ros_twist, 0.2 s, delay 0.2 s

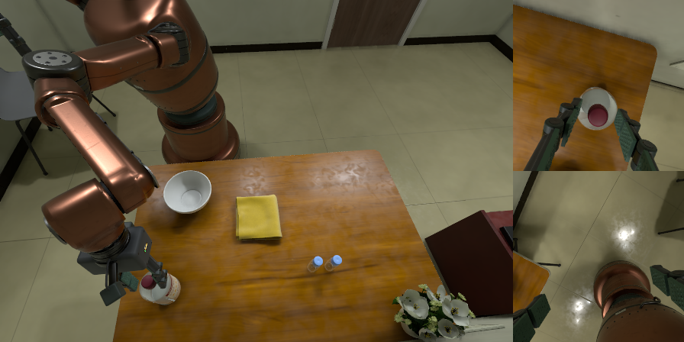R 505 80 390, 0 0 -100, 0 -100 0, 138. L 669 706 156, 13 13 -98, 71 -71 0, 52. Camera 586 941 739, -43 -33 -84, -63 77 1

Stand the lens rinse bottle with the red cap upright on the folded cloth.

right_twist: {linear: {x: 0.000, y: 0.000, z: 0.000}, angular: {x: 0.00, y: 0.00, z: 0.00}}
right_gripper: {position: 0.138}
left_twist: {linear: {x: 0.002, y: 0.002, z: 0.001}, angular: {x: 0.00, y: 0.00, z: 0.00}}
left_gripper: {position: 0.005}
